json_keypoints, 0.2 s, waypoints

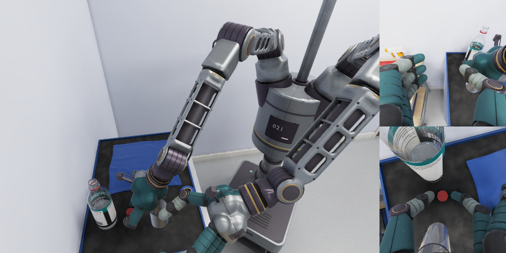R 933 -365 29, 25 -43 -87, -87 -50 0, 49, tips 0 -40 232, 37 164 207, 0 37 234, -37 164 207. L 991 -120 206, 64 -64 -43, -70 -71 0, 104, tips 0 67 232, 37 -65 235, 0 -65 235, -37 -65 235. Camera 1224 85 834, -67 -42 -61, -55 84 2
{"right": {"points": [902.7, -313.5, 133.1, 962.7, -347.9, 29.2, 902.8, -382.5, 29.0], "thumb": [0.0, -40.2, 231.6], "index": [36.8, 164.0, 206.6], "middle": [0.0, 37.4, 234.1], "ring": [-36.8, 164.0, 206.6]}, "left": {"points": [914.5, -43.3, 258.0, 947.4, -163.7, 206.2, 1034.7, -75.8, 205.7], "thumb": [0.0, 67.4, 232.0], "index": [36.8, -64.8, 234.7], "middle": [0.0, -64.8, 234.7], "ring": [-36.8, -64.8, 234.7]}}

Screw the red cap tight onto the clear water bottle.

{"right": {"points": [902.8, -313.0, 132.9, 962.7, -347.4, 28.8, 902.4, -382.2, 28.9], "thumb": [0.0, -39.0, 232.1], "index": [36.9, 164.4, 207.1], "middle": [0.0, 36.5, 234.2], "ring": [-36.9, 164.4, 207.1]}, "left": {"points": [915.7, -42.4, 257.9, 947.6, -163.3, 206.1, 1036.1, -75.2, 205.6], "thumb": [0.0, 68.2, 231.9], "index": [36.9, -65.5, 234.7], "middle": [0.0, -65.5, 234.7], "ring": [-36.9, -65.5, 234.7]}}
